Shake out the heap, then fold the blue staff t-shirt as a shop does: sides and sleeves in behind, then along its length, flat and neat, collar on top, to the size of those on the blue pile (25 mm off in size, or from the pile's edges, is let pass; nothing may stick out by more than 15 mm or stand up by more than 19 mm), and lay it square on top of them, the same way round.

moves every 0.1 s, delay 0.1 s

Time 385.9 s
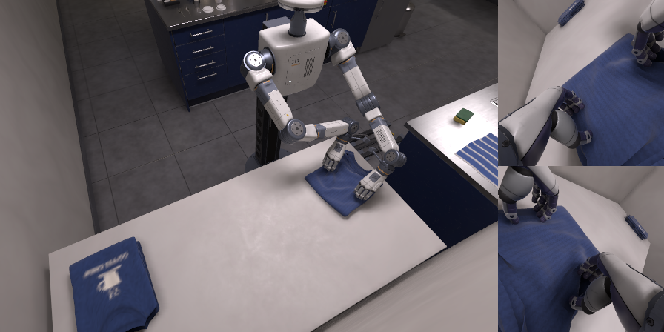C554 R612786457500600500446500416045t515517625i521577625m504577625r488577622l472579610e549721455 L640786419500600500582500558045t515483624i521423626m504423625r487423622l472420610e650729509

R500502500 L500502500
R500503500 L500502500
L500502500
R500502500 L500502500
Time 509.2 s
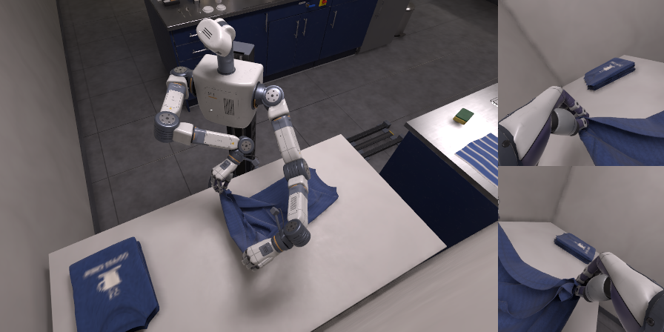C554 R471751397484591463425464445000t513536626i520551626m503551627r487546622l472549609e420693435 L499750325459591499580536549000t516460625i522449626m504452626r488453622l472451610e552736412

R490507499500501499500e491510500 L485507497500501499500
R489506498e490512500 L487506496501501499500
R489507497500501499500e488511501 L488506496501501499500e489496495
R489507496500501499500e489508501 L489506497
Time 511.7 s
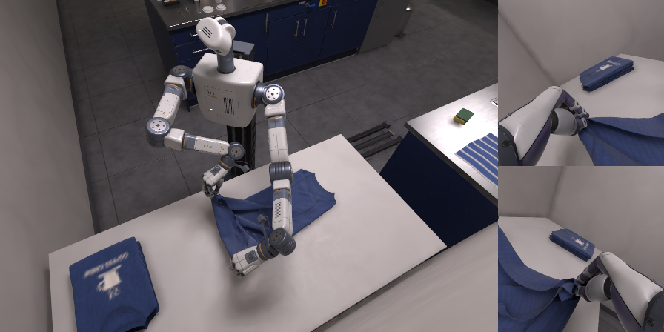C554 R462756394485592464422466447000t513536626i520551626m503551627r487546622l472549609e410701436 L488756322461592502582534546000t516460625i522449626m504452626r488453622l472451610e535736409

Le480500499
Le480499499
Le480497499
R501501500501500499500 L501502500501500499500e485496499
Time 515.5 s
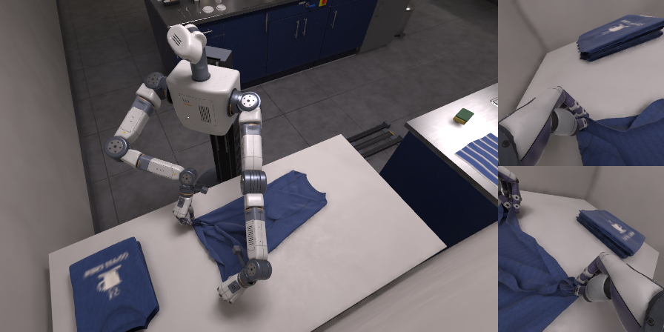C554 R435789378520596480446494416000t514536626i520551626m503551627r487546622l472549609e362725434 L478789309478596518577506564000t516460625i522449626m504452626r488453622l472451610e507726392

hold
hold
hold
hold
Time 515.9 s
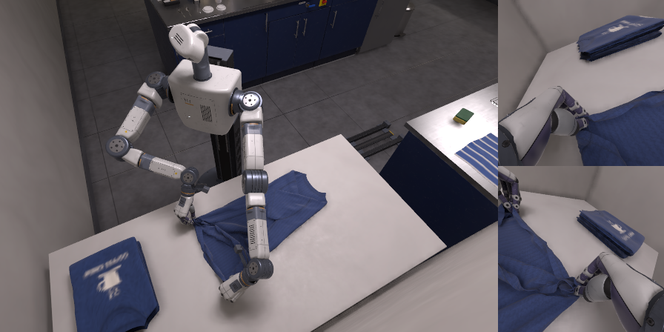C554 R436789378520596480446493416000t514536626i520551626m503551627r487546622l472549609e363725434 L478789309478596518577506564000t516460625i522449626m504452626r488453622l472451610e507726392

hold
hold
hold
hold
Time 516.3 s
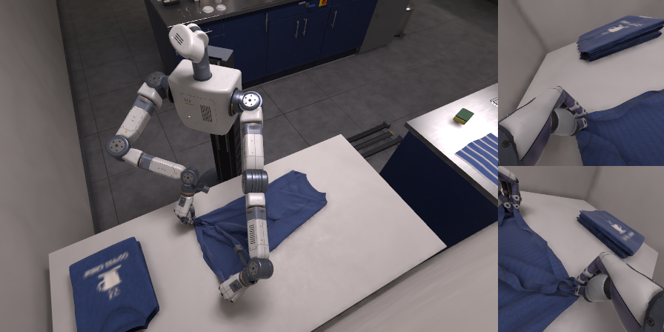C554 R436789378520596480446493416000t514536626i520551626m503551627r487546622l472549609e362725434 L478789309477596518577506564000t516460625i522449626m504452626r488453622l472451610e507726392

hold
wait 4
R500499500t502519494i500493497m501495497r500502500l500502500 L500499500t500486495i498508497m500503498r500498500l500499500
Rt502507497i501502499m501503498r500507499l501505500 Lt500497498i499496501m500495499r499492500l499493500
R500498500t501499498i501508500m501508499r500512500l500509500 L500499500t499505499i499492499m500489499r500489500l499486501
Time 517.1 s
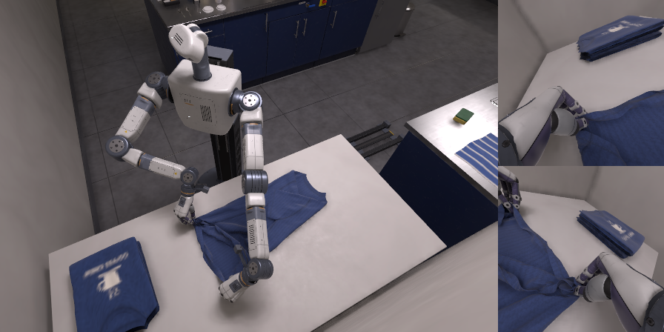C554 R436789378520596480446493416000t514536626i520551626m504551626r487548622l472550609e362725434 L478788309477596518577506564000t516460625i522448626m504451626r488452622l472450610e507726392

Rt501497498i501510500m500508499r500508499l499512500 L500499500t500507500i499490500m500489500r500492500l500490500
Ri500507499m500506500r500507500l499508500 Lt500508500i499492499m500493500r500493500
Ri500503500m500502500l500504500 Lt500503500i500498499l501498499
Rt500497500i500502500m500503500r500505501l501504500 Lt500503500i500499499m500497500r500495500l501496499
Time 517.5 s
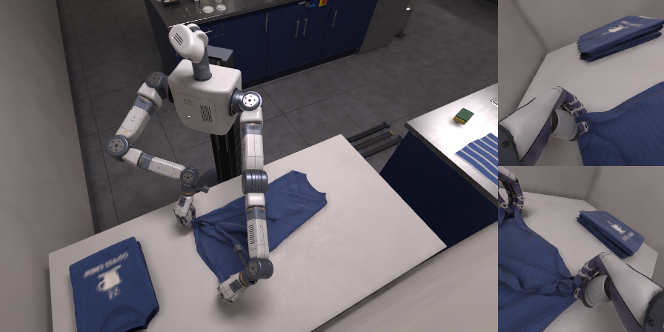C554 R436788378520596480446493416012t515534624i521561625m504560625r487559621l472562609e362725434 L478788309478596518577506564012t515466624i521438626m504440625r487441622l472439610e507727392

Li500499500
R500499500t500495501i500504500m500505500r500505500l500505500 L500499500t500505500i500496500m500496500r500495500l500495500
Ri500503500m500503500 L500498500
R500499500
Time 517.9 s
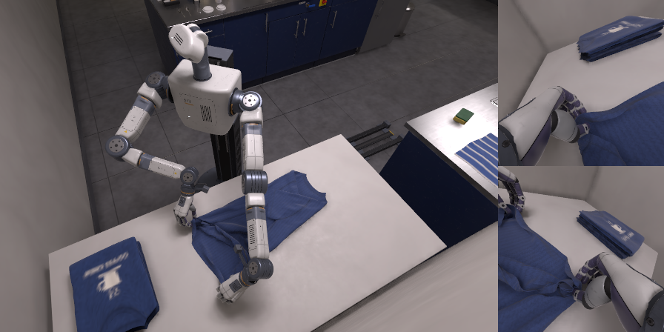C554 R436788378520596480446493416019t515530624i521564625m504564625r487564622l473567609e362725434 L478788309478596518577506564019t515470624i521437625m504436625r487436622l473434609e507727393

Rt500499500
R500499500t500497500i500503500m500503500r500503500l500503500 Lt500503500i500497500m500497500r500497500l500497500
L500500500
R500499500t500495500i500505500m500505500r500505500l500505500 L500499500t500505500i500495500m500495500r500495500l500495500
R500499500 Lr500497500
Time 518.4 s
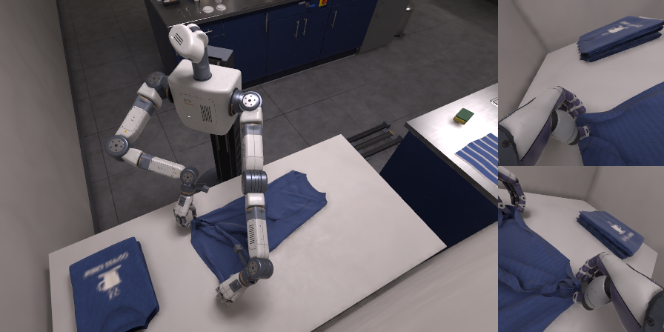C554 R436788378520596480446493416025t515527625i521567626m504567625r487568621l472570609e362725434 L478788309478596518577506564025t515473624i521433625m504433625r487432622l473430609e507728393

R500497500t500496500i500504500m500504500r500504500l500504500 L500497500t500504500i500496500m500496500r500496500l500496500
R499491500 L500491500
R498483499t500495500i500504500m500504500r500504500l500504500 L500483501t500505500i500495500m500495500r500496500l500496500
R498477500 L501476502
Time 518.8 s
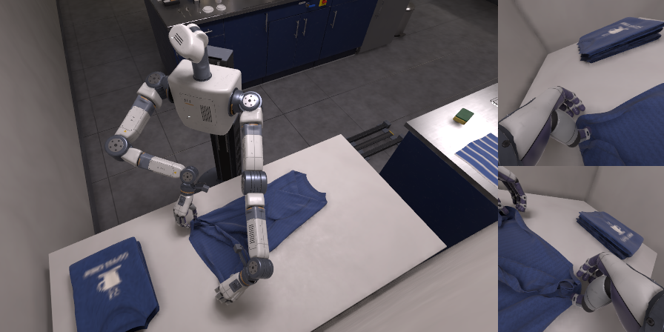C554 R436786378520596480446493416035t515522625i521572626m504572625r487572621l472574609e362724434 L478786309478596518577506564034t515478624i521428625m504428625r487427622l473426609e506729393

R499474501501500501500m500503500r500503500e499484496 L501473502499501499500l500497500
R502472501504500503500i500501500l500501500e505479492 L504472503496502498500r500499500l500499500
R506472503507500506500i500501500l500501500 L508472505492503496500r500499500l500499500
R511473507508500508500 L514474507490504495500
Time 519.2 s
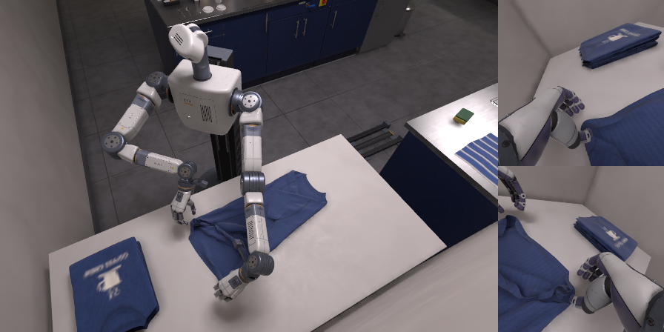C554 R435776379518597481446494416042t514519625i521575626m504575625r487576622l472577609e361718432 L479776310479597516578507562042t515482624i521425625m504424625r487425622l472422609e505735395

R515474510509500509500 L519475509490504494500
R518478513509500508500 L524478511491504494500
R519481514508500507500 L525482511492504495500
R519485514506500506500 L524487510493503496500
